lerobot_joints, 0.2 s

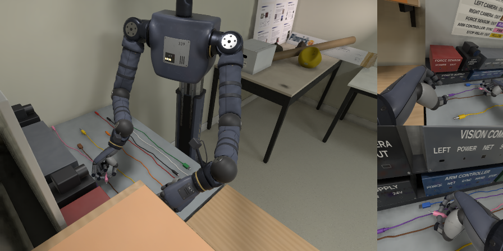R joints 19 11 -41 90 -15 -74 111, 577 -88 49, 38 37 -84, 57 -82 -10, 1, tips 18 34 106, 20 55 108, 7 45 63, -10 43 56, -22 42 51. L joints 40 16 1 64 63 -81 -6, 647 191 203, -21 -67 -71, -96 29 0, 17, tips 15 -24 125, 15 -69 125, 6 -43 74, -10 -40 66, -21 -39 60. Torso joints 761. Base. Camera 1033 407 786, -76 -27 -59, -37 93 6
{"right_j1.pos": 18.9, "right_j2.pos": 11.3, "right_j3.pos": -40.8, "right_j4.pos": 89.8, "right_j5.pos": -15.4, "right_j6.pos": -73.7, "right_j7.pos": 110.8, "right_grip.pos": 1, "right_thumb_x.pos": 17.7, "right_thumb_y.pos": 34.3, "right_thumb_z.pos": 106.3, "right_index_x.pos": 20.3, "right_index_y.pos": 55.5, "right_index_z.pos": 108.1, "right_middle_x.pos": 6.7, "right_middle_y.pos": 45.2, "right_middle_z.pos": 62.8, "right_ring_x.pos": -10.2, "right_ring_y.pos": 43.3, "right_ring_z.pos": 55.8, "right_little_x.pos": -22.1, "right_little_y.pos": 41.6, "right_little_z.pos": 50.8, "left_j1.pos": 39.9, "left_j2.pos": 16.0, "left_j3.pos": 0.8, "left_j4.pos": 64.1, "left_j5.pos": 62.6, "left_j6.pos": -81.3, "left_j7.pos": -6.1, "left_grip.pos": 18, "left_thumb_x.pos": 15.1, "left_thumb_y.pos": -23.9, "left_thumb_z.pos": 124.5, "left_index_x.pos": 15.4, "left_index_y.pos": -68.9, "left_index_z.pos": 125.1, "left_middle_x.pos": 6.4, "left_middle_y.pos": -43.3, "left_middle_z.pos": 74.3, "left_ring_x.pos": -9.9, "left_ring_y.pos": -40.3, "left_ring_z.pos": 66.1, "left_little_x.pos": -21.3, "left_little_y.pos": -39.1, "left_little_z.pos": 59.7, "t1.pos": 760.6, "forward.pos": 0.0, "left.pos": 0.0, "turn_left.pos": 0.0}

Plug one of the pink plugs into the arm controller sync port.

{"right_j1.pos": 19.4, "right_j2.pos": 11.4, "right_j3.pos": -41.1, "right_j4.pos": 90.5, "right_j5.pos": -15.7, "right_j6.pos": -78.6, "right_j7.pos": 116.2, "right_grip.pos": 0, "right_thumb_x.pos": 18.8, "right_thumb_y.pos": 44.3, "right_thumb_z.pos": 101.1, "right_index_x.pos": 20.8, "right_index_y.pos": 45.6, "right_index_z.pos": 102.1, "right_middle_x.pos": 6.7, "right_middle_y.pos": 45.2, "right_middle_z.pos": 62.7, "right_ring_x.pos": -10.3, "right_ring_y.pos": 43.5, "right_ring_z.pos": 55.5, "right_little_x.pos": -21.8, "right_little_y.pos": 41.6, "right_little_z.pos": 50.8, "left_j1.pos": 39.9, "left_j2.pos": 16.0, "left_j3.pos": 0.8, "left_j4.pos": 64.1, "left_j5.pos": 62.5, "left_j6.pos": -81.3, "left_j7.pos": -6.0, "left_grip.pos": 18, "left_thumb_x.pos": 15.3, "left_thumb_y.pos": -23.9, "left_thumb_z.pos": 124.6, "left_index_x.pos": 15.4, "left_index_y.pos": -69.3, "left_index_z.pos": 125.4, "left_middle_x.pos": 6.3, "left_middle_y.pos": -43.3, "left_middle_z.pos": 74.8, "left_ring_x.pos": -10.0, "left_ring_y.pos": -40.3, "left_ring_z.pos": 65.3, "left_little_x.pos": -20.6, "left_little_y.pos": -38.6, "left_little_z.pos": 59.9, "t1.pos": 760.4, "forward.pos": 0.2, "left.pos": 0.0, "turn_left.pos": 0.0}
